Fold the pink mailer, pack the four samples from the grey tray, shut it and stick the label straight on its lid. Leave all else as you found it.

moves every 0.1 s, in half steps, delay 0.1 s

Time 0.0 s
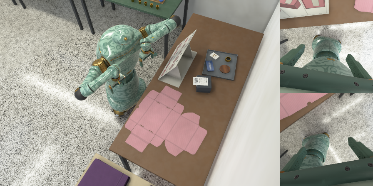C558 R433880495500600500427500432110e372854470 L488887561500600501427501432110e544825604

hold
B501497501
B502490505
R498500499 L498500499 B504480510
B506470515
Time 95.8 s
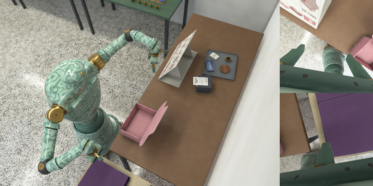C558 R409889362522597487452499412000e333857345 L503854525500600501484501401110e458825575

R499500498
hold
hold
B499503499
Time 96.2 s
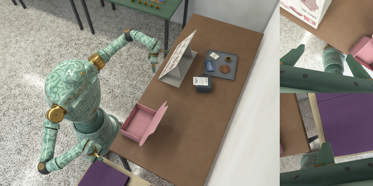C558 R409889362522597487452499412000e332857345 L503854525500600501484501401110e458825575

B499506497
B498509495
B497513494
B496516492
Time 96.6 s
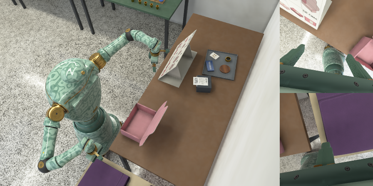C558 R409889364522597487451499413000e332857348 L505854527500600501483501401110e460825576

B496519490
B496522489
B495525488
B494528486
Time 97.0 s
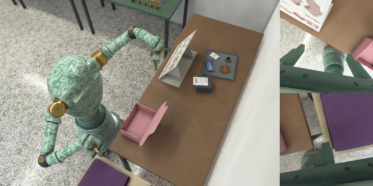C558 R408889372521597486448500415000e330857359 L509854531500600501480501402110e466825583

B493531484
B493533483
B492536482
B492539481
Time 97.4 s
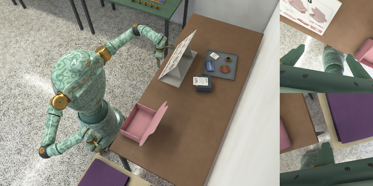C558 R406889383521597485444500417000e328857374 L515854537500600501475501403110e475825590

B491542479
B491544478
B491546477
B490547477
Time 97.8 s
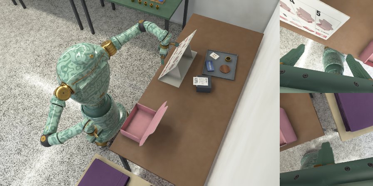C558 R406889396520597484439499421000e327857388 L523854543500600501470501405110e484825597

B490549476
B490551475
B489553473
B489554473
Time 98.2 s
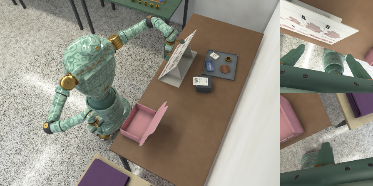C558 R406889412519597483434499425000e327857410 L534854551500600501463501407110e499825608

B489556472
B489556472
B488558471
B488559471
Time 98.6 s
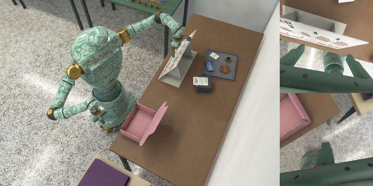C558 R408889431517597481428499431000e329857435 L546854558500600501455501411110e516825618

B488559471
B488559470
B488559470
B488560470
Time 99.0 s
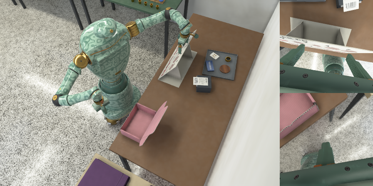C558 R411889450515597480422499438000e333857461 L560854565500600501447501415110e535825627

B489559471
B489558471
B488559471
B488558471
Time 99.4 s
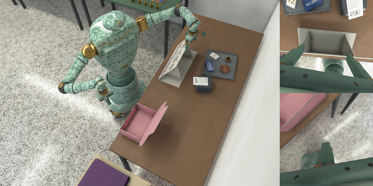C558 R416889469514597478417500445000e339857487 L575854570500600501440501420110e555825634

B489556472
B489555473
B489554473
B489552474
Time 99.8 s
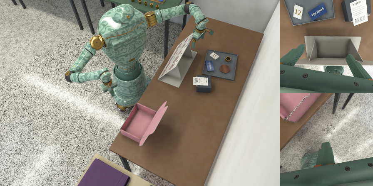C558 R422889487512597477412499452000e347857511 L589854574500600501434501425110e575825640

B490551474
B490550475
B490548476
B490546478
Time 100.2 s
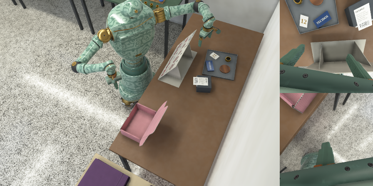C558 R429889502510597477409499459000e356857532 L602854577500600501428501430110e593825643

B491543479
B492540480
B492538480
B492536482
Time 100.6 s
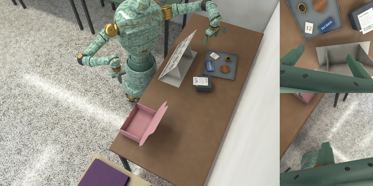C558 R436889514509597476407499464000e365857550 L613854579501600501424501435110e609825645

B493534484
B494531485
B494528486
B495525487
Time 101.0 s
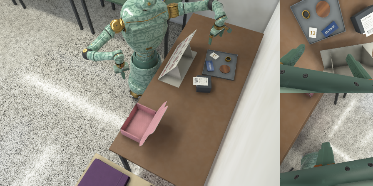C558 R442889524507597476405499469000e373857563 L622854579501600501421501439110e621825646

B495521489
B496518491
B497515493
B497513494
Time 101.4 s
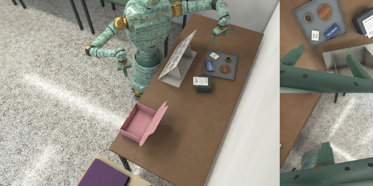C558 R445889530507597475404499472000e378857571 L627854580501600501419501441110e629825646

B498509495
B499506497
hold
R500500500
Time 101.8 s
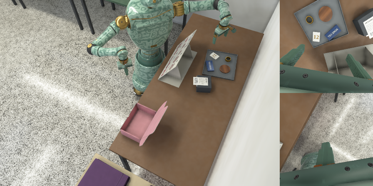C558 R447889532506597475404499473000e381857575 L629854580501600501419501442110e633825646

hold
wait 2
E507499
E529495
E559490
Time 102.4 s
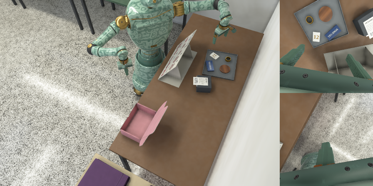C558 R447889532506597475404499473000e381857575 L629854580501600501419501442110e633825646

E582487
E585486
E565490
hold
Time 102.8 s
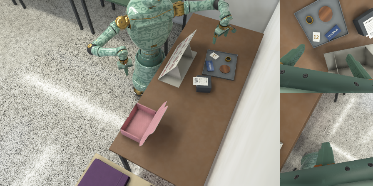C558 R447889532506597475404499473000e381857575 L629854580501600501419501442110e633825646

hold
hold
hold
hold
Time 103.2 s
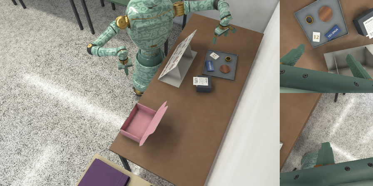C558 R447889532506597475404499473000e381857575 L629854580501600501419501442110e633825646

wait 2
L500502500
L503516500502498504500
L507540498505496509500e500506500
L515564494507494514500e499502504
L526586493506490515500e501508506
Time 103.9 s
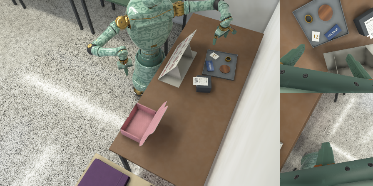C558 R447889532506597475404499473000e381857575 L630858579497600503419500441110e633826646

L539606496503488513500e503514505
Re499498502 L557622500499490507500e504514508
L573626509494492501500e505512509
L586622519492494494500e504514511
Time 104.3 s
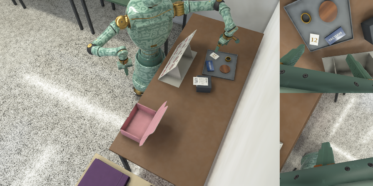C558 R447889532506597475404499473000e381857575 L638880578488599506424495435110e633828646

L590610530493498486500e504514514
L584592536494500482500e504510514
L569566533496502483500e501508514
L546538523497504487500e501504508
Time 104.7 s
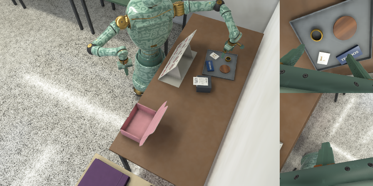C558 R447889532506597475404499473000e381857575 L656903584495600502425497433110e634831648

L523518513
hold
hold
hold
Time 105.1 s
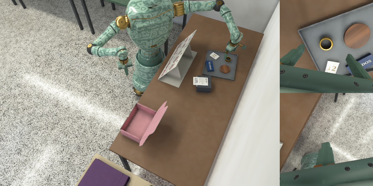C558 R447889532506597475404499473000e381857575 L662909587500600501424501435110e634831649

L502536501498500499460e502520491
L504570501498500499460e501536486
L503576503500500500465e501540483
L502558501e499530489
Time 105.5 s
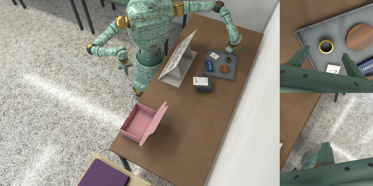C558 R447889532506597475404499473000e381857575 L662916587500600501424501435071e634835648

L499538502
L500522500
L500510500
hold
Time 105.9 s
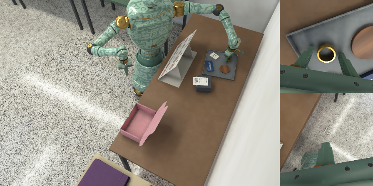C558 R447889532506597475404499473000e381857575 L663926587500600501424501435067e634840645

hold
hold
L502500501500500500460
L502500501500500500460
L500500500500500500460
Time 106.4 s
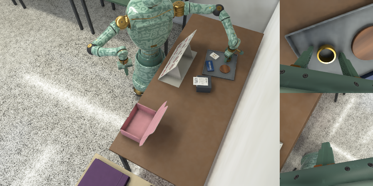C558 R447889532506597475404499473000e381857575 L663926587500600501424501435065e634840645

L499498502500500500490
L499490502500500500490
L499476502500500500490e502504517
L500448500
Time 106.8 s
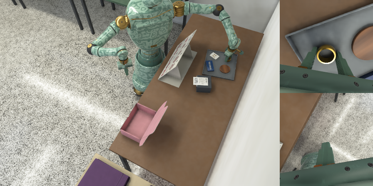C558 R447889532506597475404499473000e381857575 L663925587500600501424501435048e634839645

L500416500
L498392496
L498388499
L498388499
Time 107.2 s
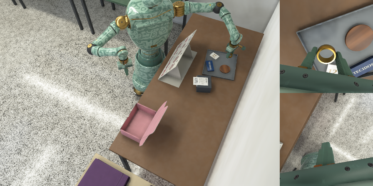C558 R447889532506597475404499473000e381857575 L663910586501600500424501435048e635837651

L500386500
L499398502
L500420503
L499448502
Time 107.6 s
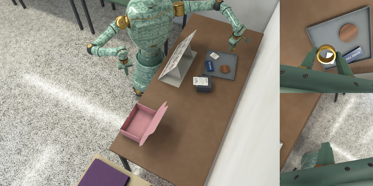C558 R447889532506597475404499473000e381857575 L663885586500600500424500435048e634832653

L500478500
L500494500
hold
hold
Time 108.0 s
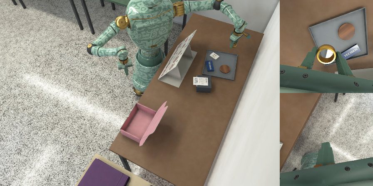C558 R447889532506597475404499473000e381857575 L663880587500600501424501435048e634831653

hold
B502497500
B505494500
B507490500
B509487500
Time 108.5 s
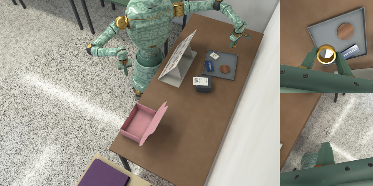C558 R446889530506597475404499473000e380857574 L662880585500600501424501435048e633831652

B512484500
B514481500
B516477501
B518474501
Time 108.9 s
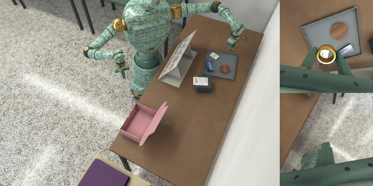C558 R440889523506597475404499473000e375857567 L656880578500600501424501435048e628831645

B520472500
B522470500
B524468500
B525466500
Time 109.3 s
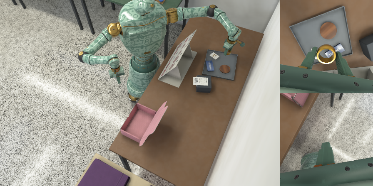C558 R431889511506597475404499473000e366857556 L647880566500600501424501435048e619831634

B526463501
B527462501
B528461500
B529460500
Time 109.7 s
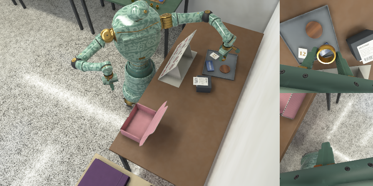C558 R419889496506597475404499473000e355857541 L634880552500600501424501435048e607831620

B529459501
B529459501
B529459501
B529459500
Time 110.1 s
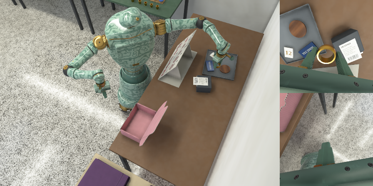C558 R406889480506597475404499473000e341857524 L621880535500600501424501434048e594831603

B529460500
B529460500
B528461501
B527463501
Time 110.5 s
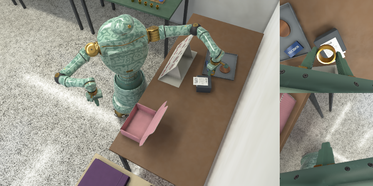C558 R393889463506597475404499472000e328857508 L608880519500600501424501434048e581831587

B526464500
B524466500
B522468501
B521471501
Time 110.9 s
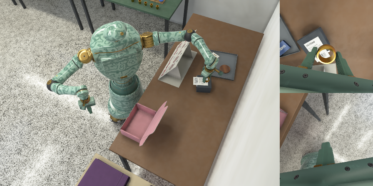C558 R381889448507597475404499472000e316857493 L597880505500600501425501434048e569831572

B520473500
B518475500
B515478500
B513482500
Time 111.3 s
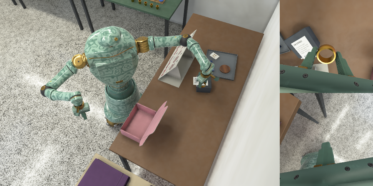C558 R373889437507597476404500472000e308857481 L588880494500600501425501434048e560831561

B511485500
B509488500
B506491500
B504495500
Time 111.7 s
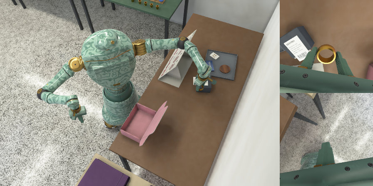C558 R368889432507597475404500472000e302857475 L584880488500600501425501434048e555831555

hold
hold
hold
hold
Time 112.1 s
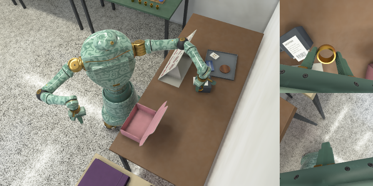C558 R368889431507597475404499472000e301857473 L583880488500600501425501434048e554831553

hold
hold
L493498502
L453498510500496500500
L409498515500492500500
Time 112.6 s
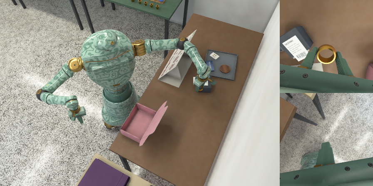C558 R368889431507597475404499472000e302857473 L583880488500600501425501434048e554831554

L387498520500492500500
L384498520500492503500
L385498518500492503500
L386498517500492503500
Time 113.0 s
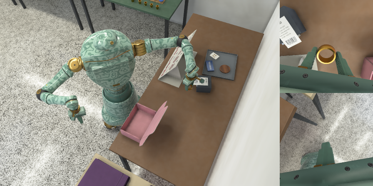C558 R368889431507597475404499472000e302857473 L561880491501600500429501430048e554834562

L385498519502492501500
L384500520503492503500
L385502516500490503500
L384504504500490503500
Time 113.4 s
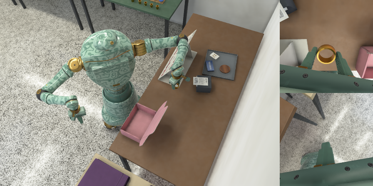C558 R368889431507597475404499472000e302857473 L538880495501600501433501426048e554835564

Re500500500 L390510481500492503500e500462435
L397518455500492503500
L412522431500492503500
L423526417499492502500
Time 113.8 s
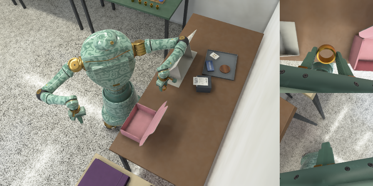C558 R368889431506597475404499472000e302857473 L515882491501600501438501421048e554828551

L434526411499492502500
L435528409499492502500
L437530408497492500500
L436532405497490500500
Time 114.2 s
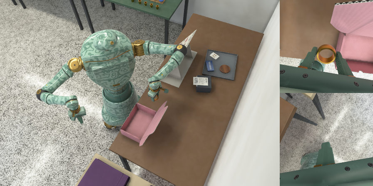C558 R368889431506597475404499472000e302857473 L500888473500600502443502418048e547823525

L438532406497490500500
L439532404497492500500
L439532404497492500500
L442534407497494503500
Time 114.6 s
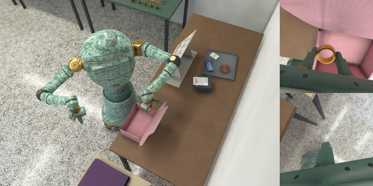C558 R368889431506597475404499472000e302857473 L487895453501600502449502414048e534824504

L454530425
L470524446497498500500
L483512470
hold
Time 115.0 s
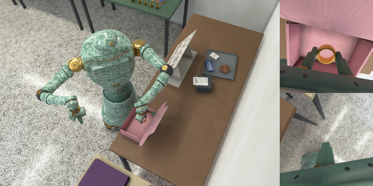C558 R368889431506597475404499472000e302857473 L477901438500600502452501412048e521830492

hold
hold
L502540501
L500582503
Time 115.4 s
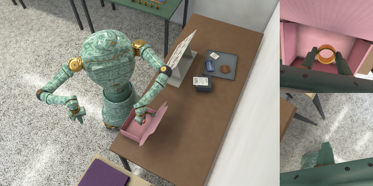C558 R368889431507597475404499472000e302857473 L476902436500600501452500412048e519830491

L500596503
L502582501
L500562503
L500544503
